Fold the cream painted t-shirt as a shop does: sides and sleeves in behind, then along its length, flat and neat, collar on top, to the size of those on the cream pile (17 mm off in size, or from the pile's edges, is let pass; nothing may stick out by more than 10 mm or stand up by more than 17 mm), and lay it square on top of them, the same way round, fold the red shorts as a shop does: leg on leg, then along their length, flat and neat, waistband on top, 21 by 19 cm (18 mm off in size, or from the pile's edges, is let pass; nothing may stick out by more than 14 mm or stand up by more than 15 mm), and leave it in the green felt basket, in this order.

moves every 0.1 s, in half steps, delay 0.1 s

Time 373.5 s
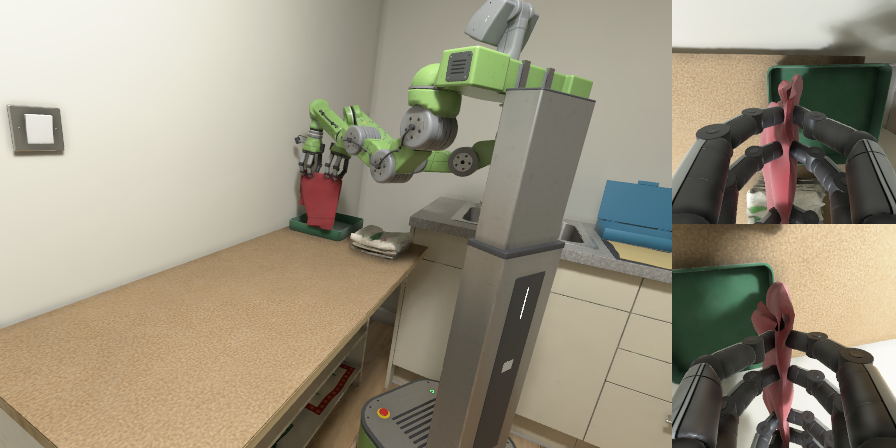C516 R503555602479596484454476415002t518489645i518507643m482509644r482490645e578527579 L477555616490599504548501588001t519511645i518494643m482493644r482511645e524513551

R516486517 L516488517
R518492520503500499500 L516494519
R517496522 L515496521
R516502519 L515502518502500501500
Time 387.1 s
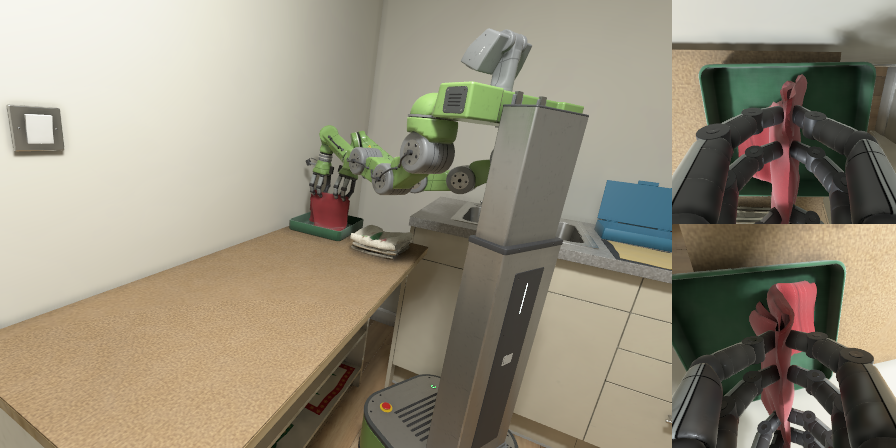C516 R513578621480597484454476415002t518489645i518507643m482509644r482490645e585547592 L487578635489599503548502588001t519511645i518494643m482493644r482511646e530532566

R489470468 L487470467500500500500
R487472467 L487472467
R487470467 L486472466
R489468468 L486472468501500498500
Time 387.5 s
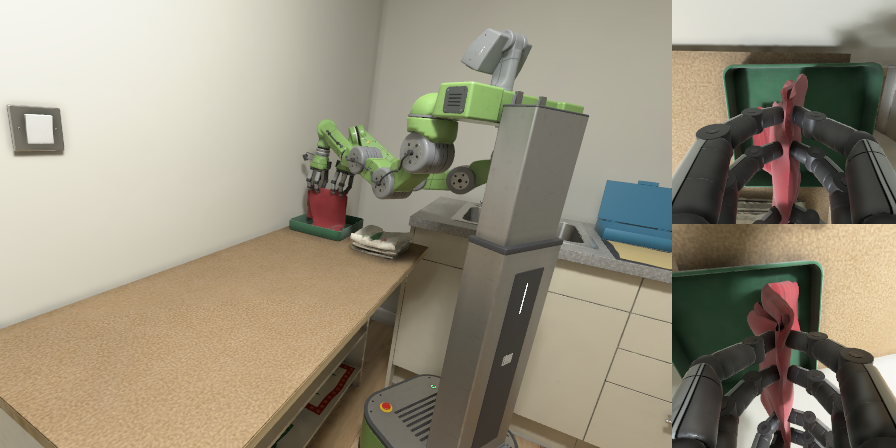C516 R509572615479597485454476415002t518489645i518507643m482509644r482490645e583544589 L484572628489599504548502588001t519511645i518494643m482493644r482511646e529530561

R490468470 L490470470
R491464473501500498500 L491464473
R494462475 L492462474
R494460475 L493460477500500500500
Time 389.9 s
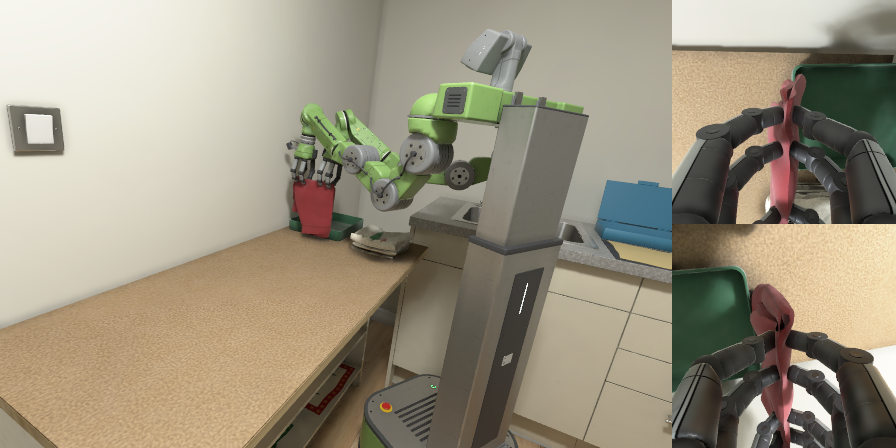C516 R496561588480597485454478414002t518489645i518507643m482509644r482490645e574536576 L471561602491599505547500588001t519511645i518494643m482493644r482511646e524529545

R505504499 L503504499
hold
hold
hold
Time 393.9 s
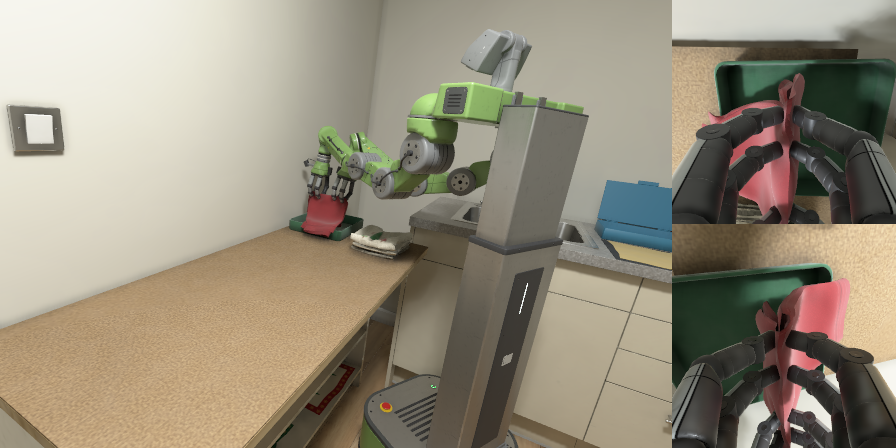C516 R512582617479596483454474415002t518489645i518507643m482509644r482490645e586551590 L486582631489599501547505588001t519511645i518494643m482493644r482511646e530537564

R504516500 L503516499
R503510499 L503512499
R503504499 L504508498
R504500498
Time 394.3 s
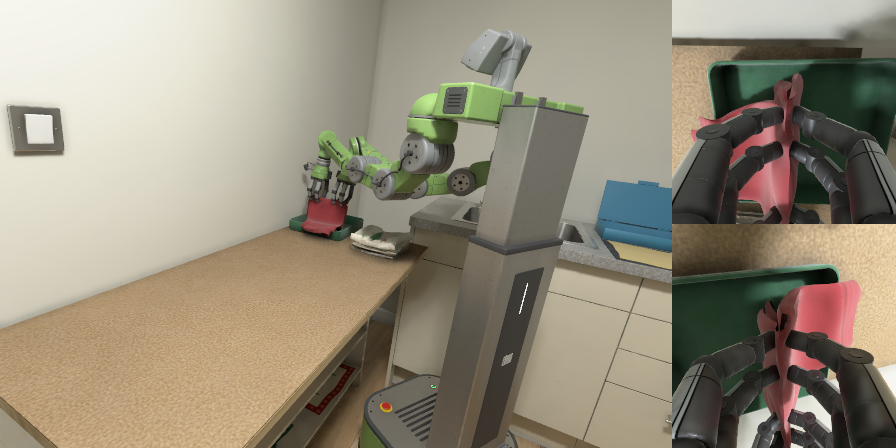C516 R512585618479596483454474415002t518489645i518507643m482509644r482490645e586553590 L486585631489599501547505588001t519511645i518494643m482493644r482511646e530539564

hold
hold
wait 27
R504500498 L502500497499500502500
R502502497 L502502497
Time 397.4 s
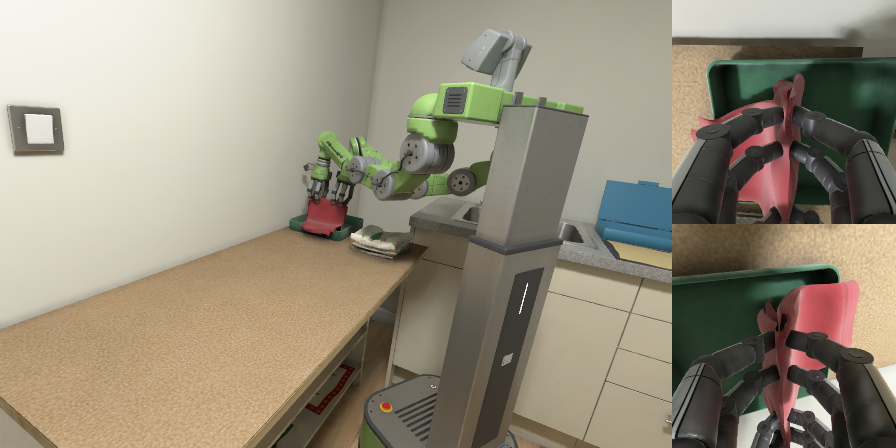C516 R512585617478596483454474415002t518489645i518507643m482509644r482490645e586553590 L486585631488599501547505588001t519511645i518494643m482493644r482511646e530539564

R501506494499500502500 L501506494
R501508494 L500510493499500502500
R501516494497500501500 L500514493
R500518496 L501518494497500501500
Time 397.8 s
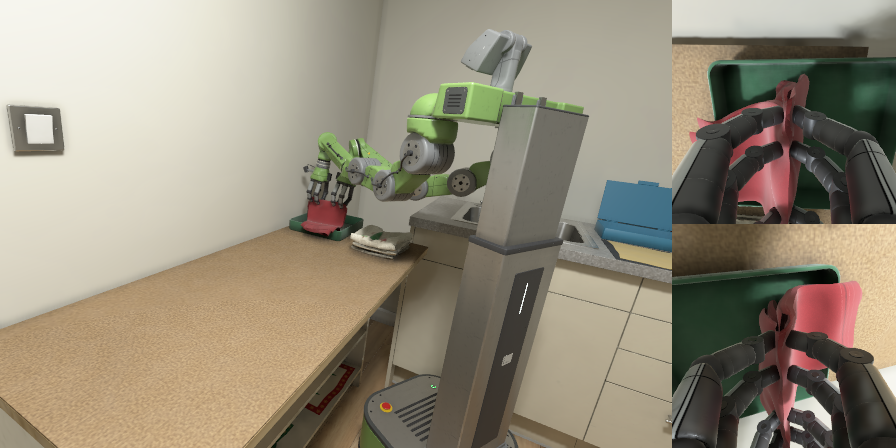C516 R511587617478596482454473415002t518489645i518507643m482509644r482490645e587554590 L486587630488599500547506588001t519511645i518494643m482493644r482511646e530541564

R502520497 L502522497
R504520500 L503522499
R508524502 L505522503
R508522507 L507522504
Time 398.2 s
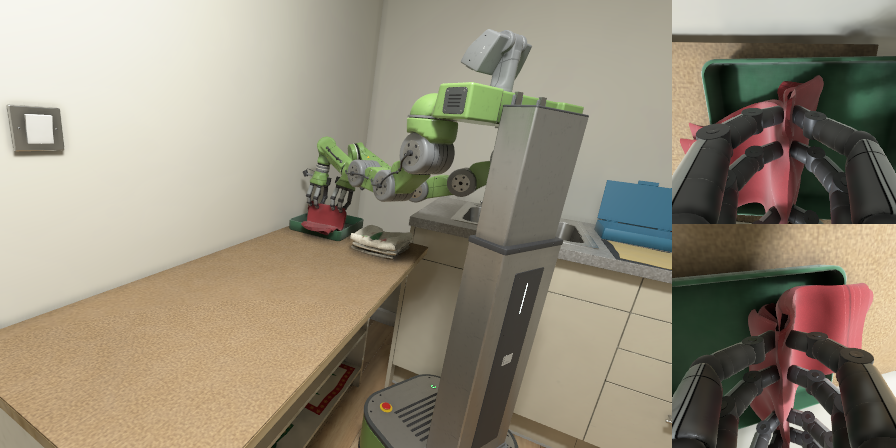C516 R511592617478596481454473415002t518489645i518507643m482509644r482490645e587556589 L486592630488599499547507588001t519511645i518494643m482493644r482511646e530543564

R509520508 L509518508
R510516511 L510516511502500501500
R512514514 L511512513504500500500
R513510517503500499500 L511512516
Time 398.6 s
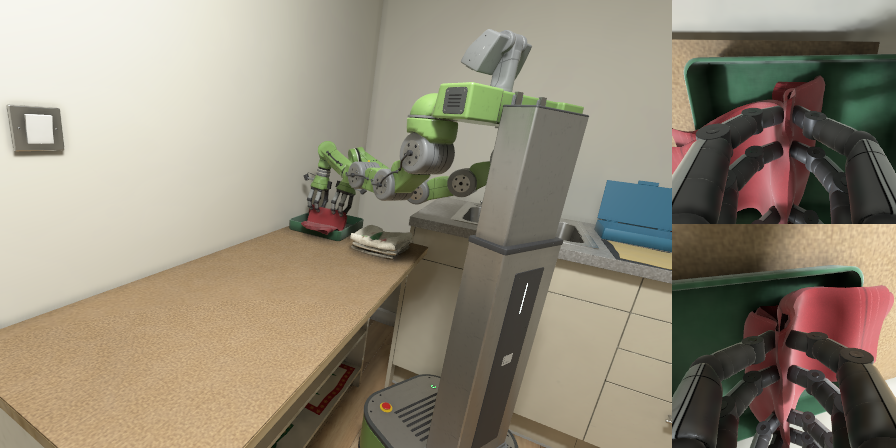C516 R512596619478596481454473415002t518489645i518507643m482509644r482490645e588558590 L487596632488599499547507588001t519511645i518494643m482493644r482511646e531544565

R514510520505500499500 L512510519505500499500
R514510520507500497500 L512508519505500499500
R512506519507502497500 L512506519507500497500
R512504519507502497500 L513506517507502497500
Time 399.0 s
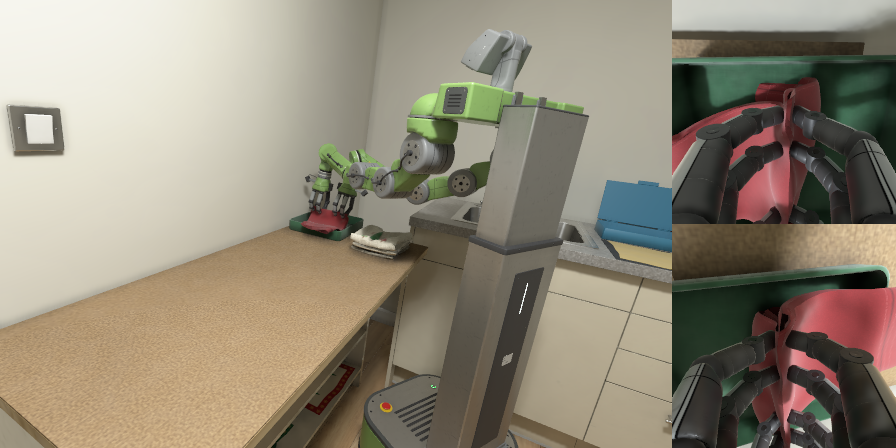C516 R515599624480597485454477414002t518489645i518507643m482509644r482490645e589558591 L489599637489599503547502588001t519511645i518494643m482493644r482511646e531544567

R515504518 L513504517507502497500
R513502517504500498500 L513502517507500497500
R511500516507500497500 L511500513
R509500512 L508500510505500499500
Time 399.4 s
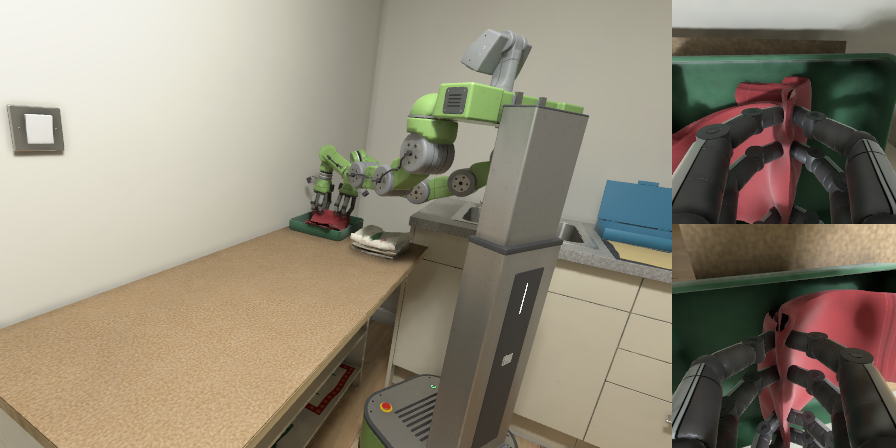C516 R517600628482598488453481414002t518489645i518507643m482509644r482490645e590558592 L491600641492599506547498588001t519511645i518494643m482493644r482511646e531544568

R508500507504500498500 L508500507
R507498504 L505500503
R504498500
hold
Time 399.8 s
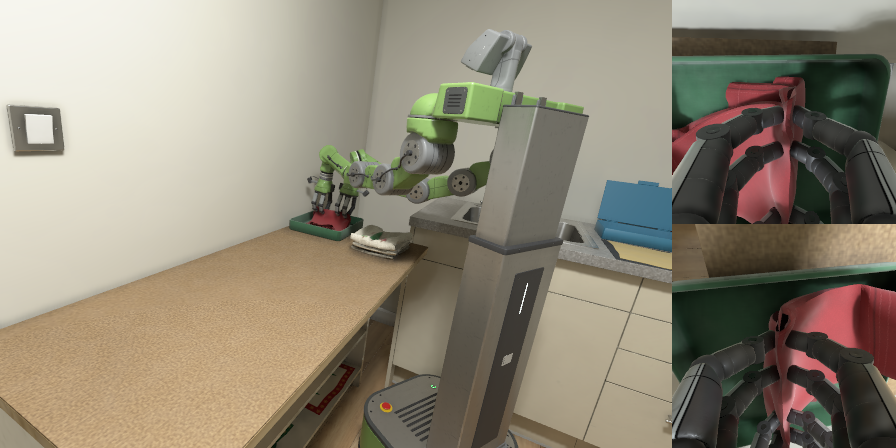C516 R517600629483598490453483413002t518489645i518507643m482509644r482490645e590558592 L492600643492599508548497588001t519511645i518494643m482493644r482511646e531544568

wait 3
R504498500 L503498499
R505498503503500499500 L506498501503500499500
R508498507505500499500 L508498507504500498500
R510496511505500499500 L508498510504500498500
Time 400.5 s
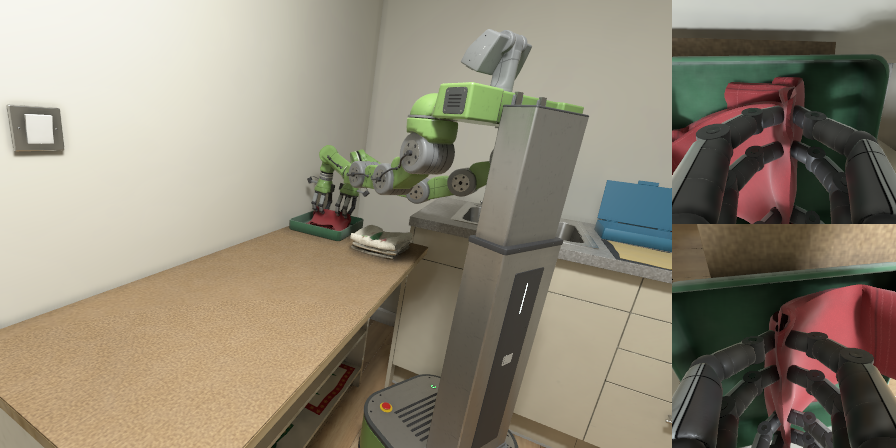C516 R518600630483598491453484413002t518489645i518507643m482509644r482490645e590558592 L492600643493599509548495588001t519511645i518494643m482493644r482511646e531544568

R512498514507500497500 L511498513507500497500
R513498517508500495500 L514498516507500497500
R512500519508500495500 L513500517507500497500
R514498520507502497500 L512498519507500497500
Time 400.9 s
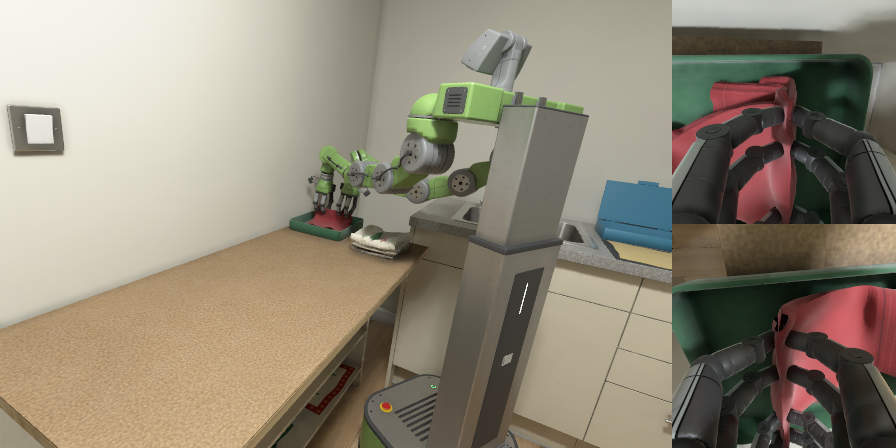C516 R519600633485599495453488412002t518489645i518507643m482509644r482490645e590557593 L494600646495599512547492588001t519511645i518494643m482493644r482511646e532544569

R514502520507502497500 L512502519508500498500
R514502520507500497500 L513502517508500498500
R513504517507500497500 L513504517507500497500
R511504516507500497500 L511506516507500497500
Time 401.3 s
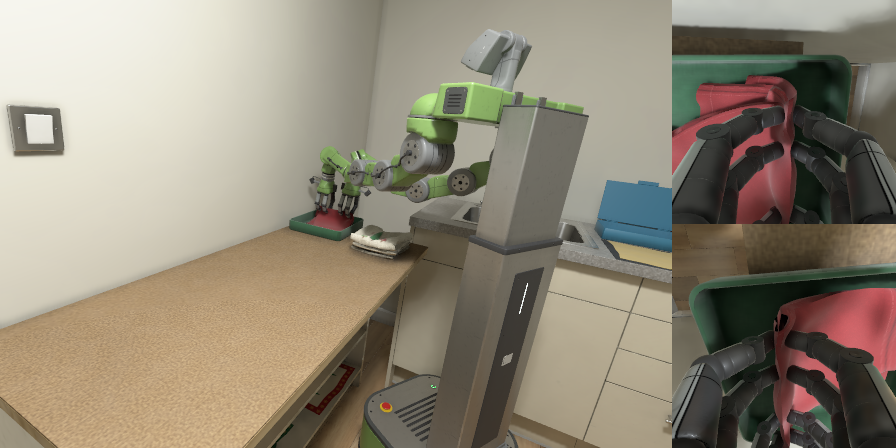C516 R522601638488599499453494412002t518489645i518507643m482509644r482490645e590557594 L496601651497598517547486587001t519511645i518494643m482494644r482511646e532542571

R511510513 L511510513
R511512513504500498500 L510512511504500498500
R508514510 L508512507
R506512506504500500500 L507514504503500499500
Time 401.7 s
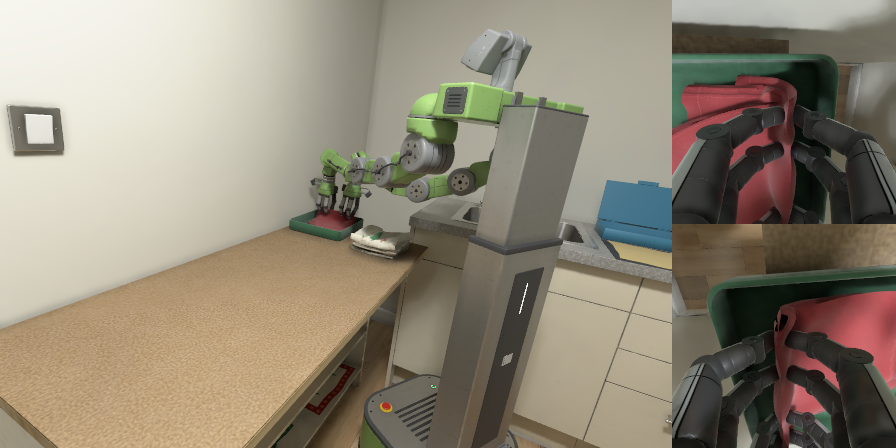C516 R523603641490599502453497412002t518489645i518507643m482508644r482490645e591557594 L498603655499598520547483587001t519511645i518494643m482494643r482511646e532540572

R505510503 L506510501
R504504500503502499500 L504504500
R504502500
hold
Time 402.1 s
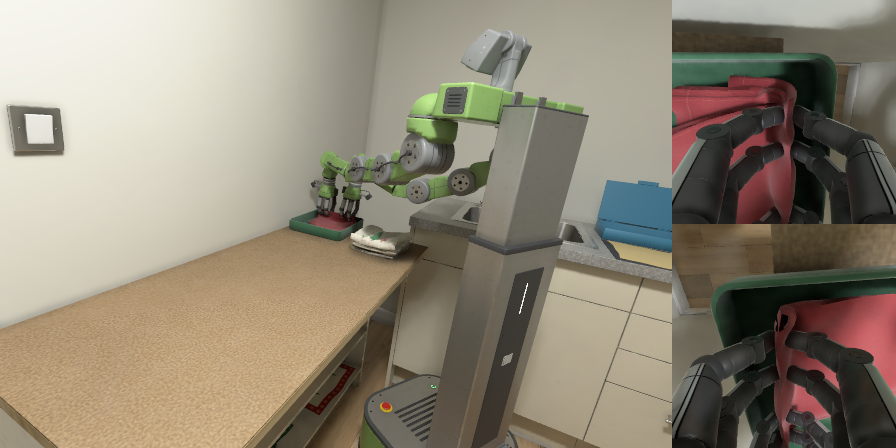C516 R524605642490599504452499412002t518489645i518507643m482508644r482490645e591558594 L498605656499598520547482587001t519511645i518494643m482494643r482511646e532539573

hold
L503498495
hold
Rt501520489i500475486m500474485 Lt500480489m500526485r500469482
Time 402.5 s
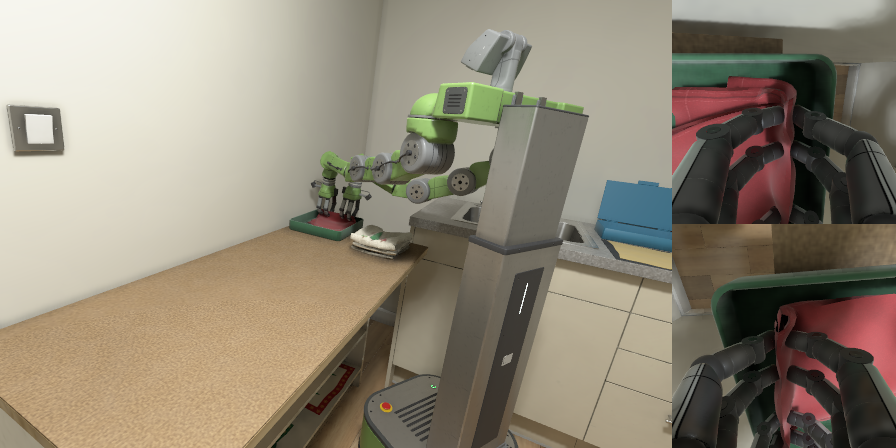C516 R524606642490599504452499412002t518489645i518507643m482508644r482490645e591558594 L498606656499598520547482587001t519511645i518494643m482494643r482511646e532539573

Rt501510494i500487493m500485492r500518490 L503498495t500490494i500513493m500514493r500481490
Rt501489500i500511502m500510501r500493500 Lt500511500i500488502m500489501r500506499
Rt500475501i500529503m500527502r500475501 Lt499525501i500470503m500471503r500524500
Rt500473501i500533503m500531502r500471501 Lt499527502i500466504m500467503r500528501
R504498498500498500500t500481501i500525502 Lt500519501i500475502r500524501
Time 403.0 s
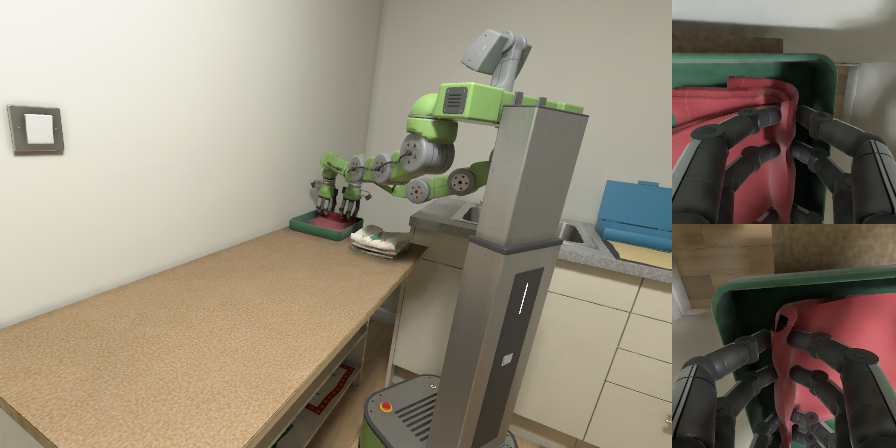C516 R524606642490599504452499412033t518473646i518522646m482523646r482477646e591558594 L498606656499598521547482587033t518527646i518478646m482478646r482523646e532540573

Rt500494500i500510500m500510500r500490500 Lt500506500i500489500m500489500r500510500
Ri500502500 Li500498500m500498500
Lr500501500
hold
R503496499r500498500 L503496495
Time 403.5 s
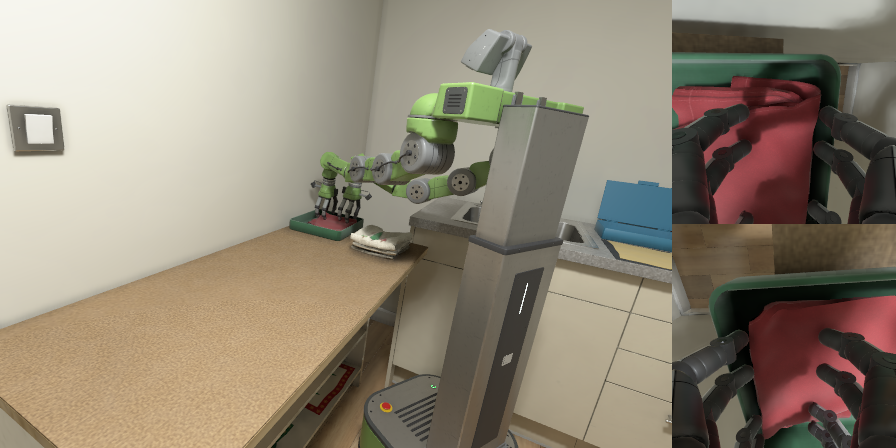C516 R524606642490599504453499412061t518461647i518538646m482539646r482463646e591558594 L498606656499598521547482587061t518538647i518462647m482462647r482537646e532540572

R503494499 L503494495
R501492498 L503492495
R502490497 L505488496
R504486498 L505486496
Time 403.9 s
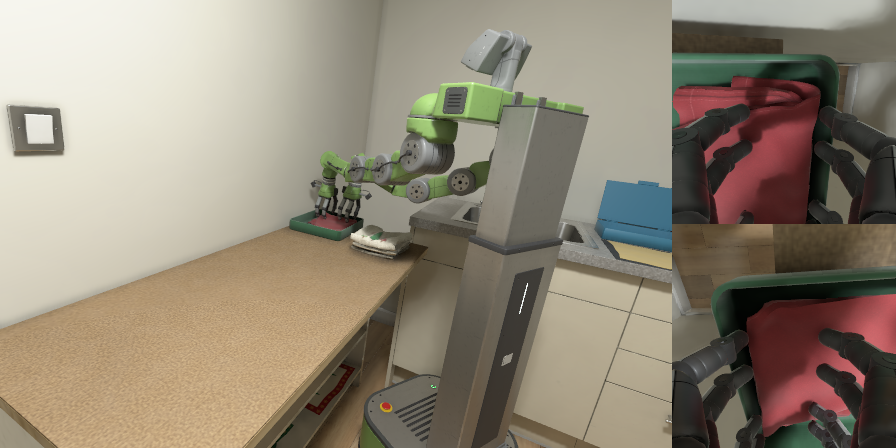C516 R524605642490599504453499412061t518462647i518538646m482539646r482461646e591557594 L498605656499598521547482587060t518538647i518462647m482462647r482538646e532540572

R504482498r500501500 L503482495
R504480498 L503478495
R502476497 L503474495
R500470496 L502472492
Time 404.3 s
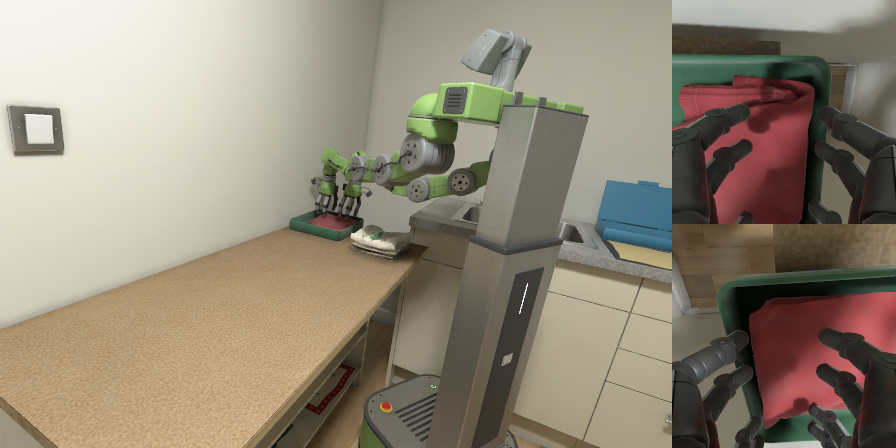C516 R524601642490599504453499412061t518462647i518538646m482539646r482462646e591556594 L498601656499598521547482587060t518538647i518462647m482462647r482538646e532539572

R500464493 L501466491
R500462493 L499460490
R497458489497500501500 L497456486
R496454484 L497454482
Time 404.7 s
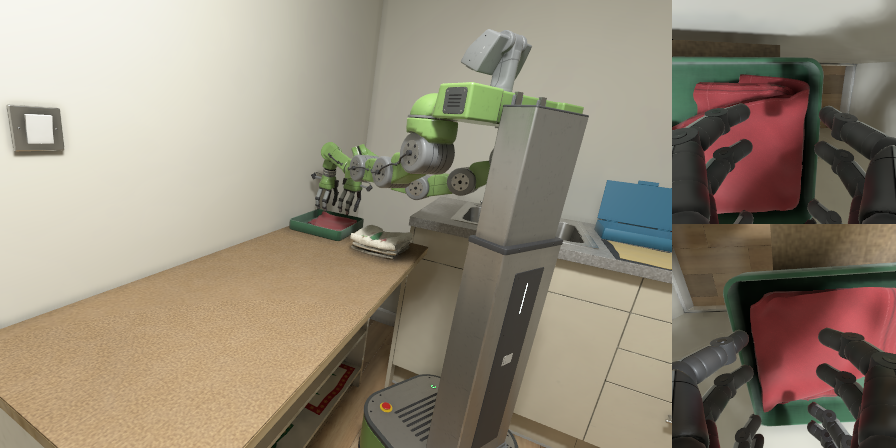C516 R523593641490599503453498412061t518462647i518538646m482539646r482462646e589553595 L498593655499598521547482587060t518538647i518462647m482462647r482538646e532539571

R494452480 L493452477
R491452476499500502500 L491452473
R491454473497500501500 L489454472
R490460470497500501500 L488460469
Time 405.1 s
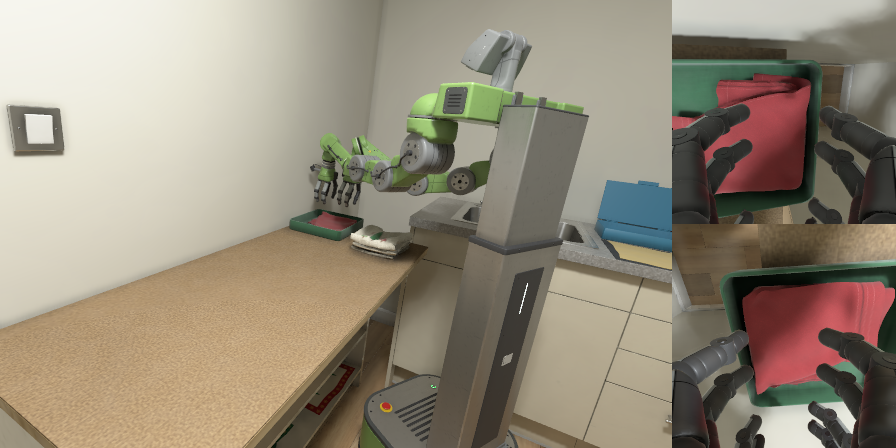C516 R521584636489599502453497412061t518462647i518538646m482539646r482462646e587549594 L495584650499598521547482587060t518538647i518462647m482462647r482538646e530538569

R489466472497500501500 L489468472
R491472476 L490472475
R494478480 L492478479
R497486486499500502500 L496486484
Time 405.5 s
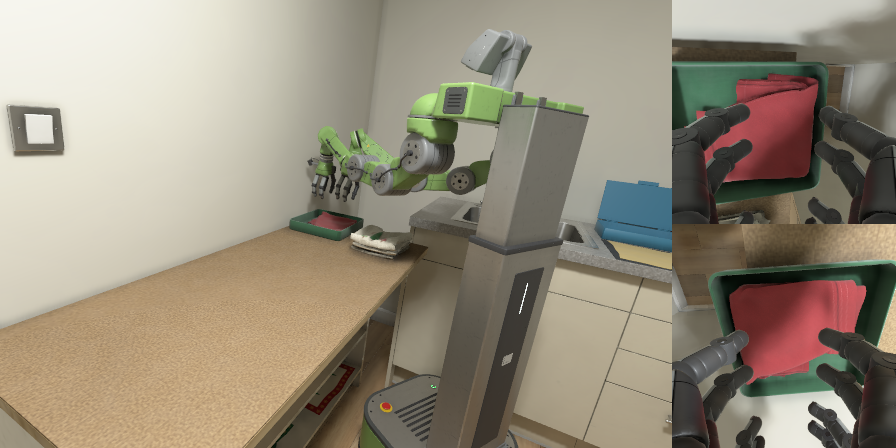C516 R518578632489599501453496412061t518462647i518538646m482539646r482462646e585546592 L493578645499598521547482587060t518538647i518462647m482462647r482538646e529538566

R500492493
hold
hold
hold
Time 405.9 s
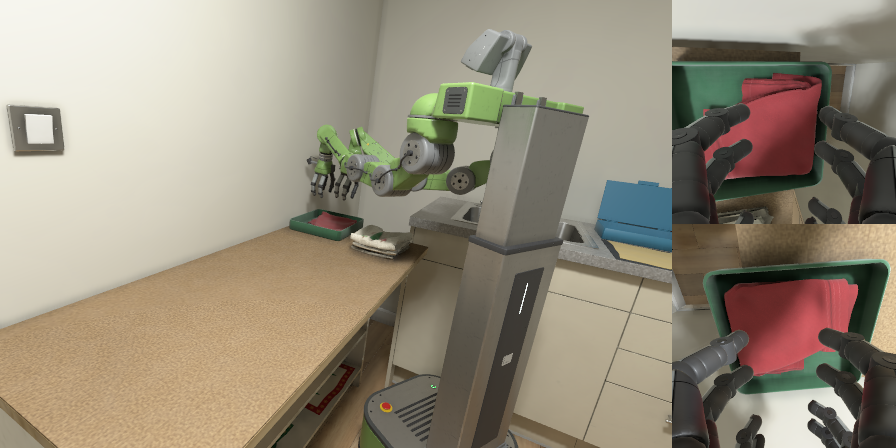C516 R518578631488599501453495412061t518462647i518538646m482539646r482462646e585546592 L492578644499598521547482587060t518538647i518462647m482462647r482538646e529538566

R507496497 L502498497
R509496496t500499500i500501500m500501500r500498500 L501498494
R513494494 L502498489
R517492492499500502500t500497500i500503500m500503500r500497500 L502498485t500499500i500502500m500502500r500498500
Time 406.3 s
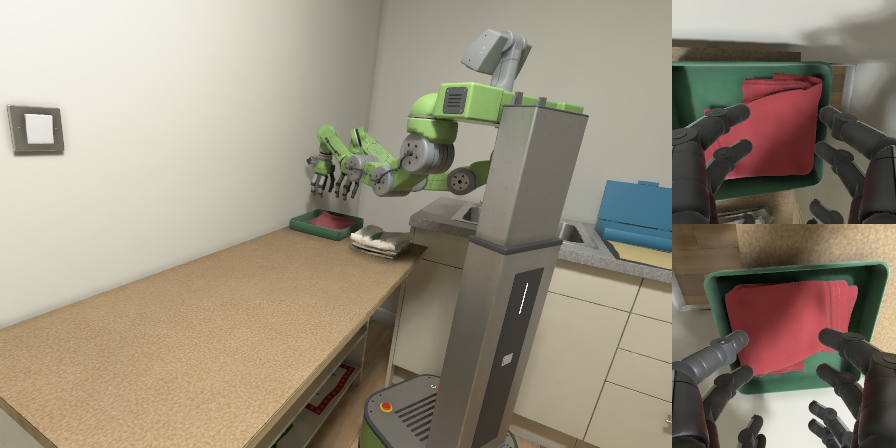C516 R518577631488599501453495412061t518461646i518539646m482539646r482461646e585546592 L492578644499598521547482587060t518538647i518462647m482462647r482538646e529538566

R522492487497498501500t500497500i500504500r500497500 L503500480498502499500i500501500m500501500r500499500
R525490485497498501500i500503500 L502500478
R530488481496498502500t500495500i500505500m500505500r500495500 L502504473497500498500
R534486479t500498500i500502500m500503500r500497500 L502506471
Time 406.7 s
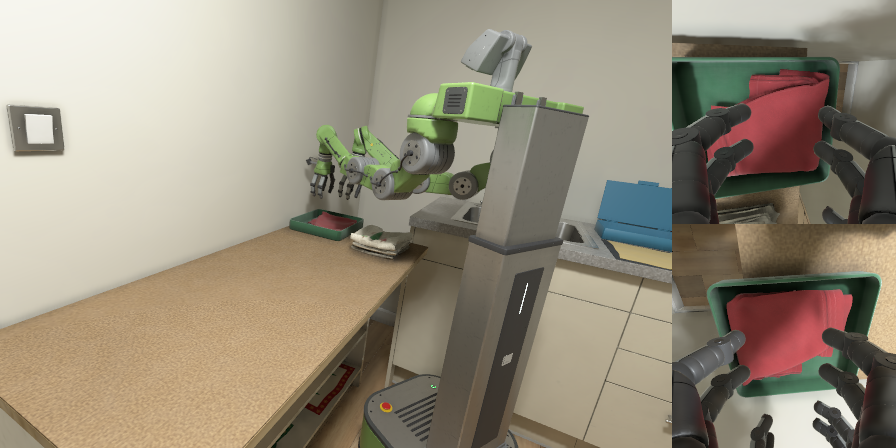C516 R523575628486599499454493412069t518458647i518542646m482542646r482458646e589548590 L492578639500598520547483586059t518538647i518463647m482463647r482537646e529541563

R535488477496498502500t500494500i500506500m500507500r500493500 L502508466499500497500
R535488477496498502500t500498500i500502500m500502500r500498500 L504510463499502497500
R534490474496496502500t500493500i500507500m500507500r500493500 L505510461498502496500
R534490474t500498500i500502500m500502500r500498500 L507512462t500499500i500501500m500501500r500499500
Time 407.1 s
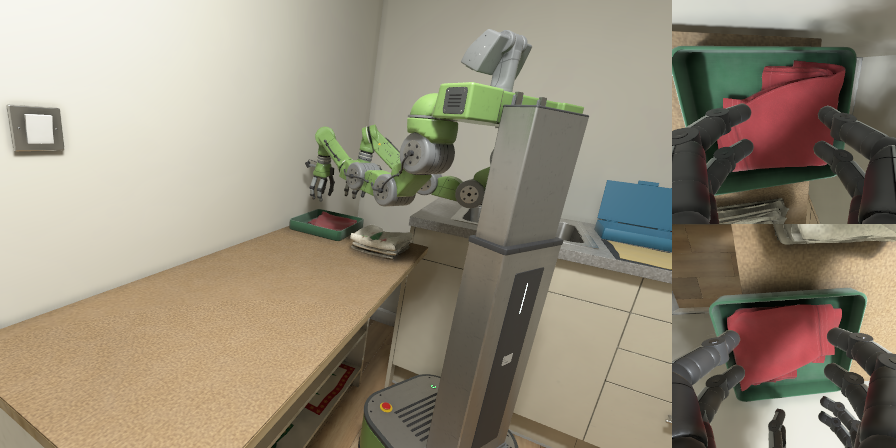C516 R529573624484599497455490411077t518453647i518546647m482547646r482453646e594548588 L492580633502598519547482586059t518538647i518463647m482463647r482537646e529544559

R535492472496498502500t500493500i500507500m500507500r500493500 L507518458497500498500
R535492472496498502500t500499500i500502500m500502500r500498500 L510526452496500495500
R535492470496498502500t500493500i500507500m500507500r500493500 L511530451t500499500
R533492469496496502500t500499500i500501500m500501500r500499500 L515534453498500496500
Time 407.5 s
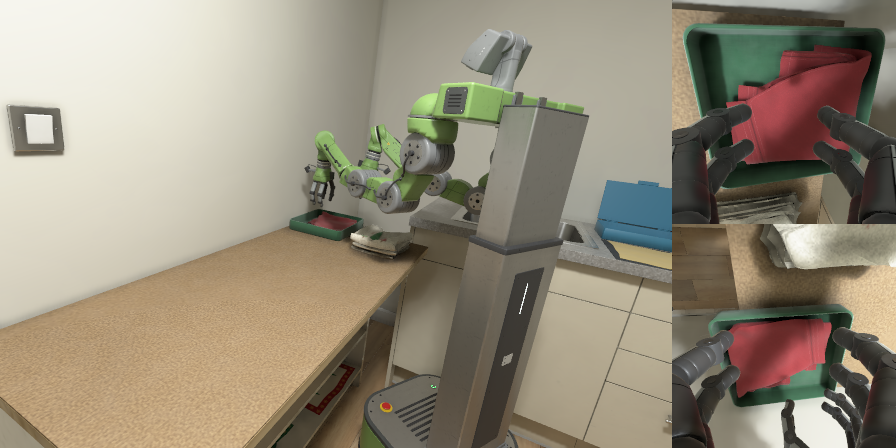C516 R536572617482598495457487411088t518448647i518552647m482552646r482448647e604547582 L494585623504598518547483587057t518537647i518463647m482463647r482537646e531551552

R532494470t500494500i500506500m500506500r500494500 L514536457498502496500
R529496475497498501500t500499500i500501500m500501500r500499500 L512536465498502496500
R524498480497498501500t500494500i500506500m500506500r500494500 L509536477
R519498484497498501500t500499500i500501500m500501500r500499500 L507538485497500498500
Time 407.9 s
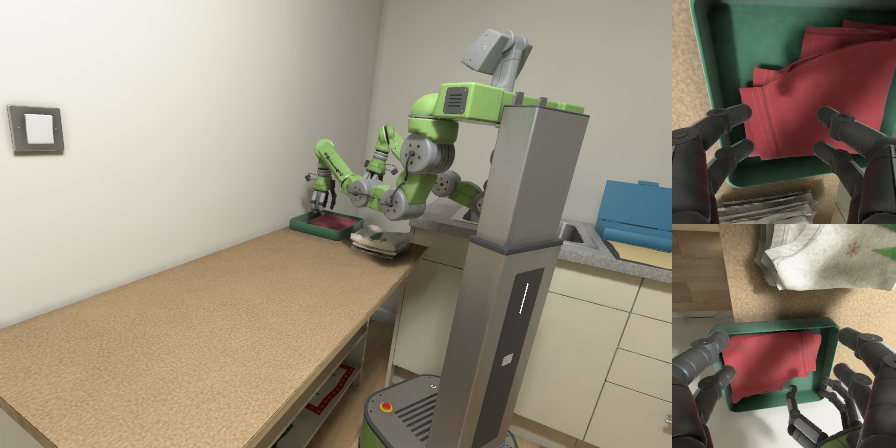C516 R542571612480598493459485410097t518443647i518556647m482556646r482444647e610546578 L496593616506598517547482586057t518536647i518463647m482463647r482537646e533558546

R517498484497498501500t500494500i500507500m500506500r500494500 L506538490
R516498486t500499500i500502500m500501500r500499500 L505536491499500497500
R513498489499498502500t500494500i500507500m500507500r500494500 L506532494
R511498490t500499500i500501500m500502500r500499500 L506528494
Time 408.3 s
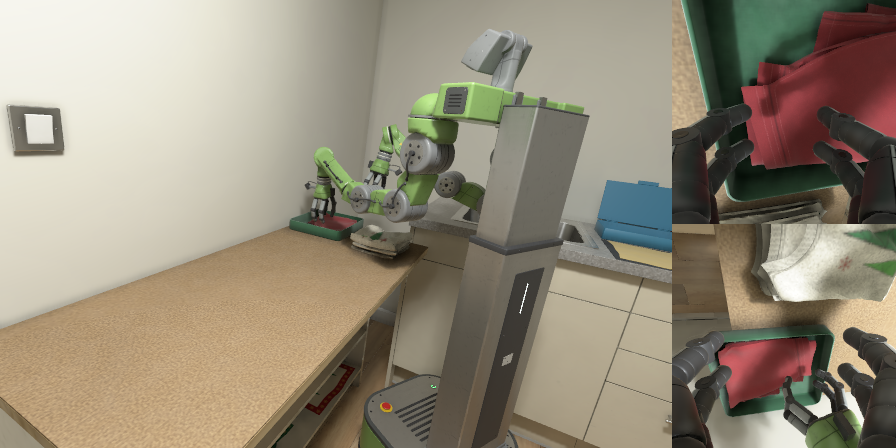C516 R544571610480598492460484410105t518439647i518560647m482560647r482440647e612546576 L497600615508598516547483586057t518536647i518463647m482463647r482537646e534561545

R509500494t500494500i500506500m500507500r500493500 L504524498
Rt500499500i500501500m500501500r500498500 L504520498498500499500
R504500498t500494500i500506500m500506500r500493500 L501512498
Rt500495500i500505500m500505500r500495500 L501506498
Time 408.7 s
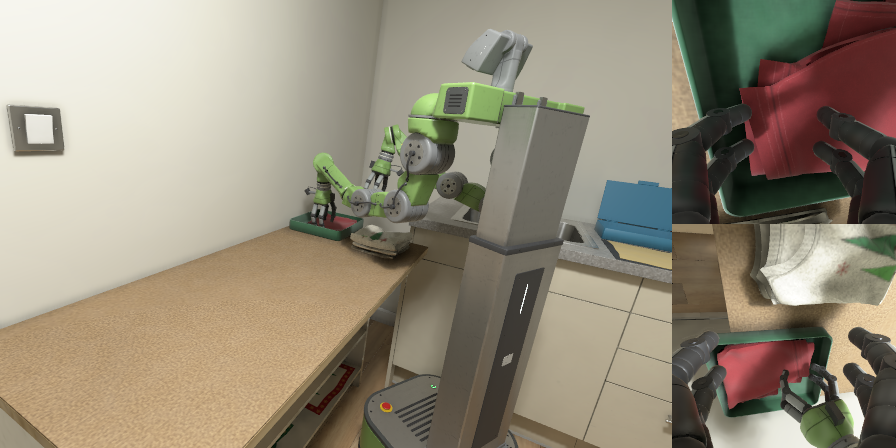C516 R545571609479598492460484410115t518434647i518566647m482566647r482434647e614547575 L497605614509599515547483587057t518536647i518463647m482463647r482537646e534564544

L499502497
L500500496
L500500493
L497498489
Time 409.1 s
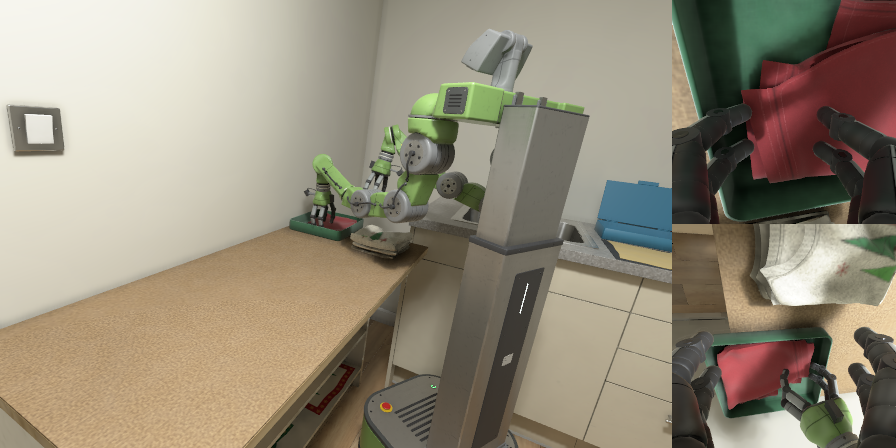C516 R545571609480598492460484410125t518429647i518570647m482571647r482430647e614547575 L497606614508599515547483587057t518536647i518463647m482463647r482537646e534565543

L495498485
L493498481
L492500479
L489498475m500498500
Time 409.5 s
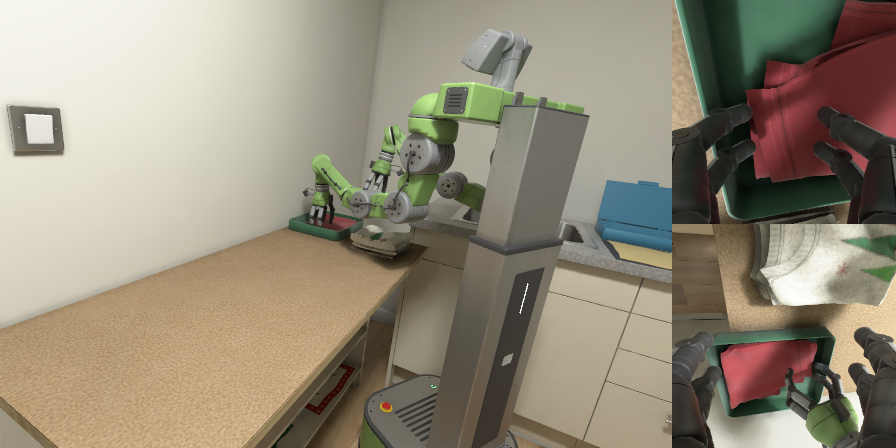C516 R545571609480598492460484410125t518429647i518570647m482571647r482430647e614547575 L495606611508599515547483587056t518536647i518464647m482465647r482537646e534565541

L489500475
L489500475i500499499
L489498475m500497500
L489498475
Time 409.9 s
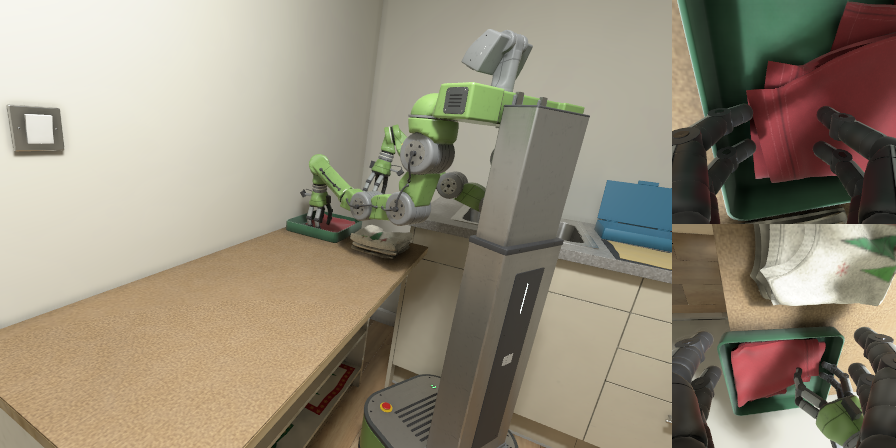C516 R545571609480598492460484410125t518429647i518570647m482571647r482430647e614547575 L493606606508599515547483587055t518536647i518465646m482465647r482537646e534566538

L489498475
L489500475m500497500
L490500475
L491498476i500500501
